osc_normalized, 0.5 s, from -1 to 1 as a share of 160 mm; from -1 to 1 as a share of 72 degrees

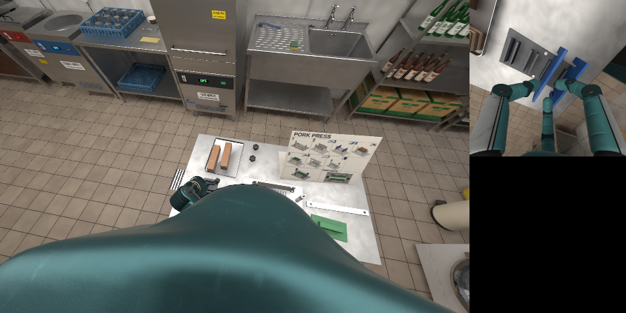R 262 204 111, 0 0 -100, -100 0 0, 32, tips 0 -24 152, 21 12 152, -21 12 152. Base. Camera 94 12 866, 47 8 -88, 17 -99 0

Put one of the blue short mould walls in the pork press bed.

[0.010, -0.009, -0.091, 0.000, 0.000, 0.000, 0.57, 0.000, 0.000, 0.000, 0.000, 0.000, 0.000, 0.000, 0.000, 0.000, 0.000, 0.000, 0.000]
